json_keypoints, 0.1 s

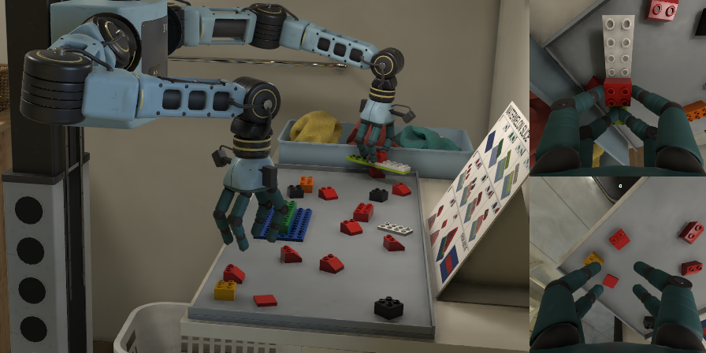R 361 -340 100, 0 0 -100, 64 77 0, 42, tips 18 -30 131, 19 29 131, -19 30 131, -19 -29 131. L 544 390 75, -11 6 -99, -49 -87 0, 25, tips 19 21 130, 19 -20 131, -19 -3 129, -19 6 129. Base. Camera 552 -1675 559, -12 96 -26, 99 13 3
{"right": {"points": [360.2, -340.0, 219.9, 340.6, -363.4, 99.7, 380.5, -315.8, 100.0], "thumb": [18.5, -29.5, 130.8], "index": [18.6, 28.8, 130.7], "middle": [-18.6, 29.6, 131.0], "ring": [-18.6, -29.1, 131.3]}, "left": {"points": [556.7, 382.9, 193.9, 533.1, 370.9, 74.7, 554.9, 409.8, 74.9], "thumb": [18.9, 20.7, 129.7], "index": [18.6, -20.1, 130.6], "middle": [-18.6, -3.3, 128.8], "ring": [-18.6, 6.0, 128.7]}, "base": [0.0, 0.0, 0.000]}

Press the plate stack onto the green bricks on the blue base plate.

{"right": {"points": [360.5, -340.1, 219.8, 340.8, -363.5, 99.6, 380.8, -315.7, 99.9], "thumb": [18.4, -30.2, 130.7], "index": [18.6, 29.6, 130.6], "middle": [-18.6, 29.3, 131.0], "ring": [-18.6, -29.5, 131.2]}, "left": {"points": [556.9, 383.0, 199.9, 536.6, 377.4, 80.8, 551.3, 403.5, 80.9], "thumb": [18.8, -5.5, 117.6], "index": [18.6, 20.8, 105.6], "middle": [-18.6, 29.5, 101.9], "ring": [-18.6, -27.2, 103.4]}, "base": [-0.1, 0.0, 0.000]}
